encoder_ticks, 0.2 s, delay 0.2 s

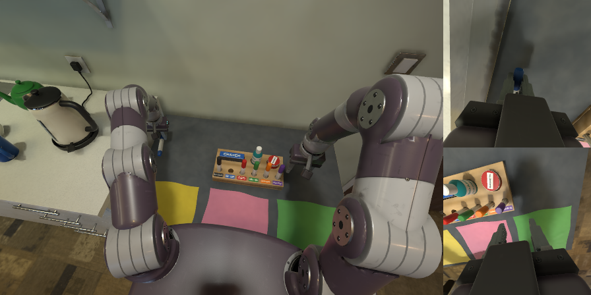R joints 1 19 19 115 1 26 -2, 403 -195 980, 3 1 -100, -2 -100 -1, 50. L joints 23 69 -2 70 2 37 -14, 558 392 855, 8 2 -100, 17 -98 0, 17. Torso joints 746. Base. Head 10 55. Camera 15 13 1612, 57 10 -82, 17 -99 0
2065,2260,2259,3351,2063,2348,2029,50,2305,2835,2024,2850,2066,2474,1890,17,746,0,0,2048,2157,2671

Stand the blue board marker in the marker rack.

2065,2260,2259,3351,2064,2347,2028,50,2283,2611,2092,3102,2096,2236,1948,0,746,0,0,2048,2157,2671
